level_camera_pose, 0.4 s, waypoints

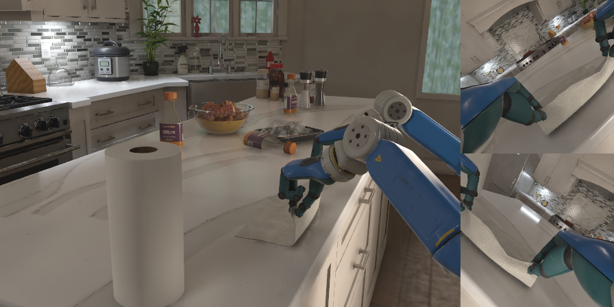R 212 328 1048, -27 95 -12, -94 -24 25, 0, tips 15 39 126, 16 52 126, 7 44 68. L 127 330 844, -10 95 28, 83 24 -50, 0, tips 15 -40 125, 16 -53 126, 6 -44 67. Base. Camera 402, 0 25 97, 100 -1 0
R553582512473595488406476525000t500500500i500500500m500500500 L532582461490595528583524450000t500500500i500500500m500500500 B500500500

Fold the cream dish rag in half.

R544581516500597477404507526000t500508498i501493498 L522581465517597516586494449000t500493498i501508498
